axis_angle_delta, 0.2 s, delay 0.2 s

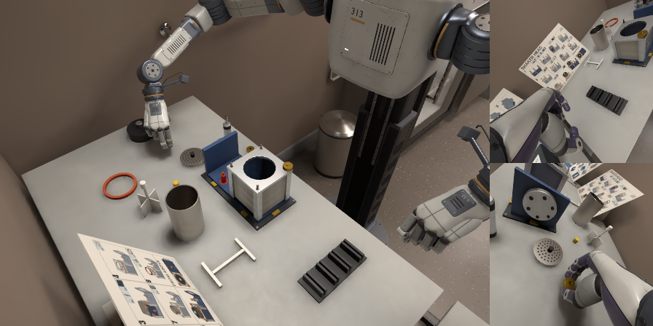R 533 -415 921, 0 0 -100, 54 84 0, 19, tips 15 30 124, 24 63 125, 7 64 125, -10 42 56, -22 42 51. L 433 354 1098, 0 0 -100, -88 48 0, 20, tips 17 -23 106, 17 -72 108, 6 -44 74, -10 -40 66, -22 -39 59. Base. Camera 907 404 1678, -46 -53 -71, -73 68 -3

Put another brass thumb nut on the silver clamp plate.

right position: 0.8 3.9 3.7; gripper: 0.4; thumb: 0.2 1.4 -0.4; index: -0.1 -0.7 -0.2; middle: 0.0 -0.5 -0.2; ring: 0.0 0.1 0.0; little: 0.0 0.0 0.0
left position: 0.0 0.0 0.0; gripper: 2.0; thumb: 0.0 0.0 0.1; index: 0.0 0.0 0.0; middle: 0.0 0.1 0.0; ring: 0.0 0.0 0.0; little: 0.0 0.0 0.0
base: 0.0 0.0 0.0
